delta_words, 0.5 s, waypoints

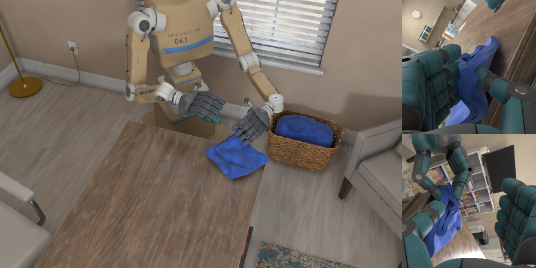R 70 1213 1241, 89 13 -43, -3 -94 -35, 92, tips 0 -56 180, 43 62 184, 14 62 184, -14 62 184, -43 62 184. L 179 1297 1194, -71 11 -69, -32 82 47, 16, tips 0 20 177, 43 -22 182, 14 -22 182, -14 -22 182, -43 -22 182. Camera 2145, 0 73 68, 100 0 0

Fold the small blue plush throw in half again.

R right 0 open 1t500500500i500500500m500500500r500500500l500500500 L left 2 down 4 away 2 tipaway 0 close 16t500496500i500504499m500504499r500504499l500504499
